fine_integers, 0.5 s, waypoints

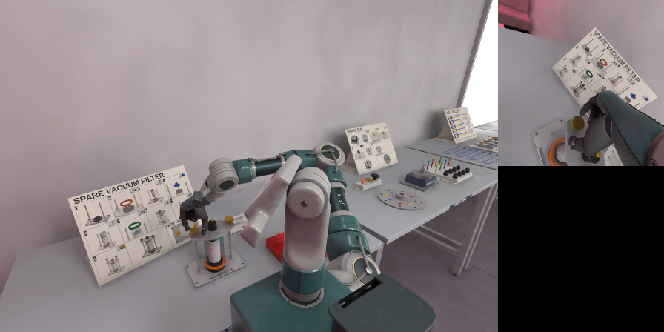R 459 68 185, -1 0 -100, 82 58 0, 28, tips 15 17 125, 15 77 126, 6 44 74, -10 40 66, -21 39 59. Base. Camera -204 253 657, 80 -47 -37, -51 -86 -2
45875,6763,18503,-14421,-27831,-13,2823,1524,1679,12466,1492,7651,12555,633,4351,7433,-983,4029,6576,-2145,3891,5932,0,0,0

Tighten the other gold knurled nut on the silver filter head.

45875,6763,18103,-14444,-27804,-7,2149,1524,2179,12466,1492,7101,12555,658,4332,7380,-991,4037,6547,-2123,3893,5939,-37,-36,-3
